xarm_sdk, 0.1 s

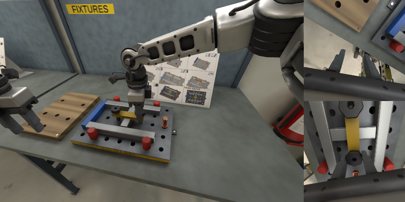R 457 5 88, 0 0 -100, 99 -13 0, 36. L 375 322 132, 0 0 -100, 2 -100 0, 46. Base. Head -6 37. Camera 126 -9 393, 79 -8 -60, -10 -100 0
right.set_servo_cartesian([456.7, 4.9, 87.9, -179.9, 0.1, 82.7])
right.set_gripper_position(280)
left.set_servo_cartesian([374.5, 322.4, 132.0, -179.9, 0.1, 1.3])
left.set_gripper_position(353)
base.move(0.0, 0.0, 0.0)
head.move(-5.7, 37.2)

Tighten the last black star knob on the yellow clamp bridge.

right.set_servo_cartesian([457.7, 4.9, 88.0, -179.9, 0.0, 83.2])
right.set_gripper_position(365)
left.set_servo_cartesian([374.8, 322.1, 131.7, -179.9, 0.1, 1.3])
base.move(0.1, 0.0, 0.0)
